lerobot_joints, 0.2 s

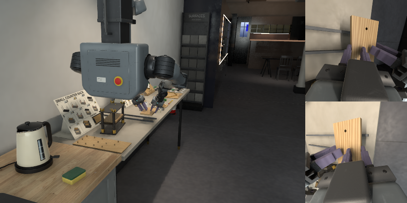R joints 70 7 -89 45 -44 -1 115, 675 18 89, 31 44 -84, 19 -90 -40, 31. L joints 67 25 -84 61 -45 -5 115, 669 99 90, 35 -41 -84, -10 -91 40, 31. Torso joints 575. Base. Camera -1151 -597 690, 91 31 -26, 33 -94 2
{"right_j1.pos": 69.6, "right_j2.pos": 7.2, "right_j3.pos": -88.7, "right_j4.pos": 45.1, "right_j5.pos": -44.0, "right_j6.pos": -1.4, "right_j7.pos": 114.6, "right_grip.pos": 33, "left_j1.pos": 66.7, "left_j2.pos": 24.8, "left_j3.pos": -83.7, "left_j4.pos": 60.5, "left_j5.pos": -44.8, "left_j6.pos": -5.1, "left_j7.pos": 115.0, "left_grip.pos": 33, "t1.pos": 574.6, "forward.pos": 0.0, "left.pos": 0.0, "turn_left.pos": 0.0}

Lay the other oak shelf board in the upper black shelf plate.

{"right_j1.pos": 71.8, "right_j2.pos": 10.5, "right_j3.pos": -85.6, "right_j4.pos": 53.4, "right_j5.pos": -47.7, "right_j6.pos": -1.5, "right_j7.pos": 115.6, "right_grip.pos": 28, "left_j1.pos": 67.4, "left_j2.pos": 28.5, "left_j3.pos": -80.0, "left_j4.pos": 70.4, "left_j5.pos": -47.9, "left_j6.pos": -8.5, "left_j7.pos": 120.6, "left_grip.pos": 28, "t1.pos": 574.7, "forward.pos": -0.1, "left.pos": 0.1, "turn_left.pos": 0.0}
